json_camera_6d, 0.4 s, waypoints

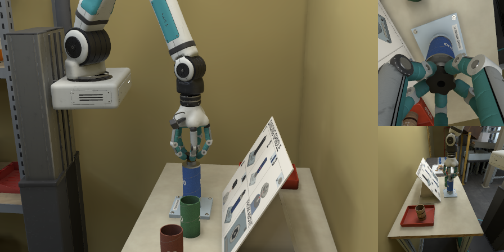R 6 81 1251, 1 96 29, -16 -28 95, 30, tips 0 -23 146, 22 -9 146, 14 20 146, -13 18 146, -21 -6 146. Camera 619, -2 -96 -29
{"arm": {"position": [0.006, 0.081, 1.251], "rotation": [-0.987, 0.058, -0.147, -0.158, -0.284, 0.946], "gripper": 0.030, "thumb": [0.000, -0.023, 0.146], "index": [0.022, -0.009, 0.146], "middle": [0.014, 0.020, 0.146], "ring": [-0.013, 0.018, 0.146], "little": [-0.021, -0.006, 0.146]}}

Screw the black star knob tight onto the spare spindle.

{"arm": {"position": [0.006, 0.081, 1.250], "rotation": [-0.772, -0.169, 0.612, 0.635, -0.230, 0.738], "gripper": 0.014, "thumb": [0.000, 0.001, 0.131], "index": [-0.009, 0.004, 0.122], "middle": [-0.005, -0.009, 0.123], "ring": [0.007, -0.009, 0.122], "little": [0.011, 0.004, 0.122]}}
